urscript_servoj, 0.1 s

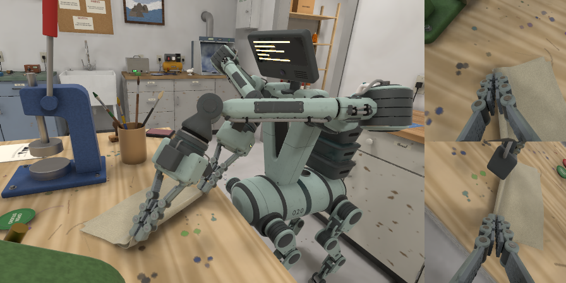R joints 121 -22 -110 73 -100 58 -114, 572 319 34, 67 26 -69, 54 -81 22, 2. L joints 120 54 -120 81 -97 60 -113, 734 423 35, 57 17 -81, 55 -81 22, 2. Torso joints 230. Camera 767 791 338, -38 -86 -36, -92 39 4
servoj([2.1159, -0.3827, -1.9163, 1.2743, -1.7458, 1.0061, -1.9831]) # right
rq_move(251) # right
servoj([2.0949, 0.9495, -2.0976, 1.4117, -1.6962, 1.0516, -1.9755]) # left
rq_move(251) # left
set_torso([0.230])

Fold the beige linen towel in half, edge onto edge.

servoj([2.1189, -0.3812, -1.9143, 1.2783, -1.7450, 1.0077, -1.9814]) # right
rq_move(163) # right
servoj([2.0977, 0.9537, -2.0988, 1.4204, -1.7063, 1.0467, -1.9671]) # left
rq_move(163) # left
